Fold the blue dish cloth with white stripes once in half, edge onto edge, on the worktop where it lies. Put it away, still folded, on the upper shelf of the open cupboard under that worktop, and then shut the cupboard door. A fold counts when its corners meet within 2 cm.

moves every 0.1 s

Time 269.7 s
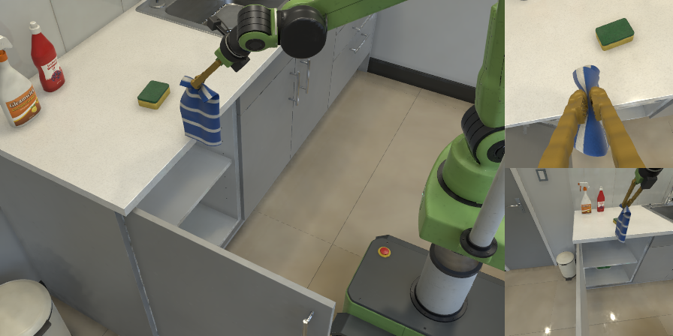C545 R465701522443576531548500588002e635602501

R544531496
R532542499501501500500
R520549501500501501500
R510553503500500501500
R505555504501500500500
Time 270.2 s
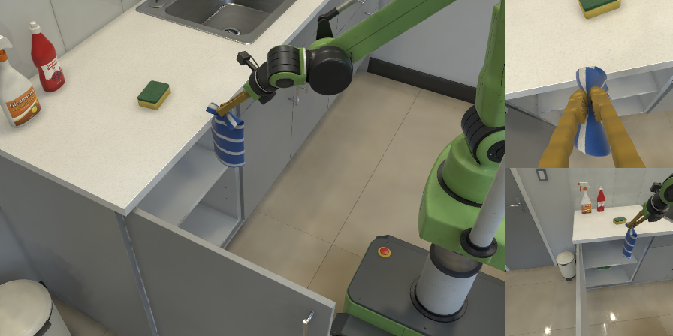C545 R477723523441574532548501588002e636601501

R501555505501500500500
R500556505
R500555506500500501500
R497555507501501501500
R494554509501501502500
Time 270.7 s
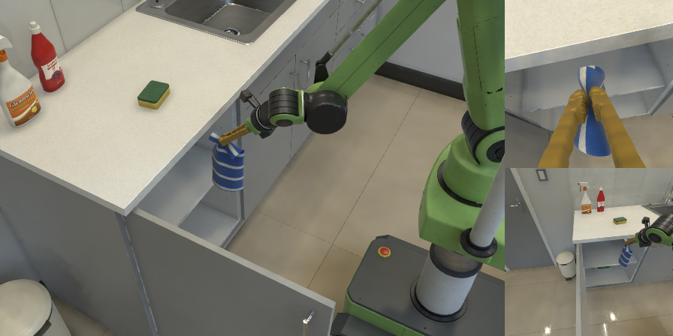C545 R477753526439571533548500588002e610608502

R490553511501500502500
R486550514502500502500
R484548515502500503500
R485541513502500503500
R489530510
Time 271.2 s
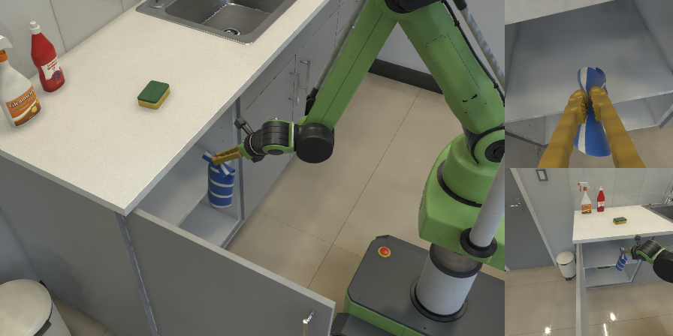C545 R468780534434566536548500588002e580625505

R494515504501501500500
R499504501500501500500
hold
R501498500
hold
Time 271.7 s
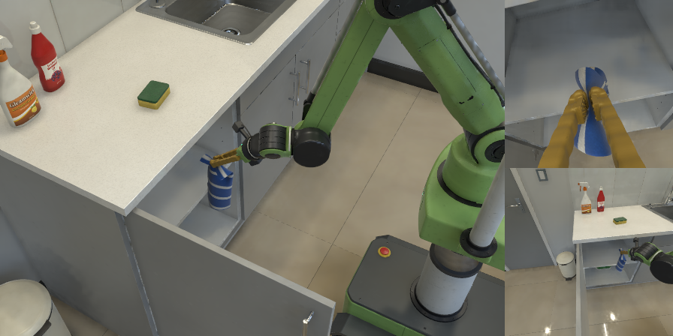C545 R467783535434566536548500588002e575628506

hold
hold
hold
hold
hold
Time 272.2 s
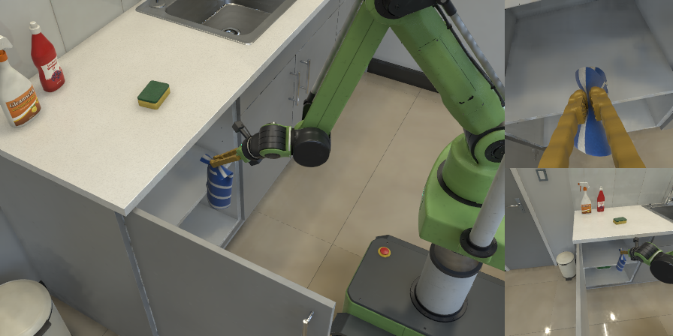C545 R467783535434566536548500588002e575628506

hold
hold
hold
hold
hold
